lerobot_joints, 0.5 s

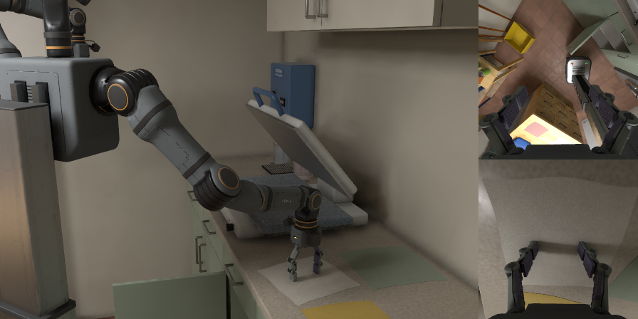R joints 6 41 64 42 -77 103, 414 -525 14, 0 0 -100, 87 -50 0, 75. L joints 3 145 111 143 -76 13, 401 337 519, 0 0 -100, 0 -100 0, 106. Torso joints 936. Camera -775 -1001 685, 84 49 -25, 50 -86 -1
{"right_j1.pos": 6.4, "right_j2.pos": 41.1, "right_j3.pos": 63.6, "right_j4.pos": 42.0, "right_j5.pos": -76.5, "right_j6.pos": 102.6, "right_grip.pos": 70, "left_j1.pos": 3.5, "left_j2.pos": 144.5, "left_j3.pos": 111.4, "left_j4.pos": 143.4, "left_j5.pos": -76.1, "left_j6.pos": 12.6, "left_grip.pos": 100, "t1.pos": 935.9}

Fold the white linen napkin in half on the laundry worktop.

{"right_j1.pos": 9.0, "right_j2.pos": 37.5, "right_j3.pos": 63.7, "right_j4.pos": 37.9, "right_j5.pos": -77.9, "right_j6.pos": 81.9, "right_grip.pos": 70, "left_j1.pos": 3.3, "left_j2.pos": 144.9, "left_j3.pos": 111.2, "left_j4.pos": 143.7, "left_j5.pos": -76.0, "left_j6.pos": 12.4, "left_grip.pos": 100, "t1.pos": 935.6}
